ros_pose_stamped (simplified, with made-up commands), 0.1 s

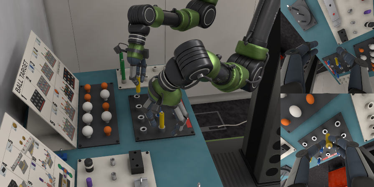R 529 154 134, -1 -1 -100, -45 -89 1, 5, tips 0 -11 145, 12 11 146, -12 12 146. L 489 502 207, 0 0 -100, 84 -54 0, 48, tips 0 33 146, 12 -32 147, -12 -32 147. Base. Camera 616 1215 843, -7 -81 -59, -99 12 -4
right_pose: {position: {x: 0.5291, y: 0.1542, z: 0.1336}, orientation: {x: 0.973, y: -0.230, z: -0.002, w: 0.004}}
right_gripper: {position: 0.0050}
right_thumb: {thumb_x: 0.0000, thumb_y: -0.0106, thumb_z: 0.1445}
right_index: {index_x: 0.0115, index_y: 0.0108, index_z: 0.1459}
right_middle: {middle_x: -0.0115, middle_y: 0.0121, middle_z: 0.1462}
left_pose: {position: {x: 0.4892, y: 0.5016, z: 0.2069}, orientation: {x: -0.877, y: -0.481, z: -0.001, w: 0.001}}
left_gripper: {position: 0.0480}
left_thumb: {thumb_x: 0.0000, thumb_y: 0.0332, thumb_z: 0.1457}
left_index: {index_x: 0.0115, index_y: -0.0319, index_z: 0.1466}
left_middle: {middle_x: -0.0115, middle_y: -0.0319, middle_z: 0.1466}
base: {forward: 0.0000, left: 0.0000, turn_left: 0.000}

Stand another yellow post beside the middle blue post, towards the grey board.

right_pose: {position: {x: 0.5299, y: 0.2106, z: 0.1276}, orientation: {x: 0.973, y: -0.230, z: 0.000, w: 0.000}}
right_gripper: {position: 0.0000}
right_thumb: {thumb_x: 0.0000, thumb_y: -0.0036, thumb_z: 0.1420}
right_index: {index_x: 0.0115, index_y: 0.0053, index_z: 0.1436}
right_middle: {middle_x: -0.0115, middle_y: 0.0052, middle_z: 0.1438}
left_pose: {position: {x: 0.4893, y: 0.5016, z: 0.2067}, orientation: {x: -0.877, y: -0.481, z: 0.000, w: 0.001}}
left_gripper: {position: 0.0484}
left_thumb: {thumb_x: 0.0000, thumb_y: 0.0334, thumb_z: 0.1457}
left_index: {index_x: 0.0115, index_y: -0.0323, index_z: 0.1467}
left_middle: {middle_x: -0.0115, middle_y: -0.0323, middle_z: 0.1467}
base: {forward: 0.0001, left: 0.0000, turn_left: 0.000}
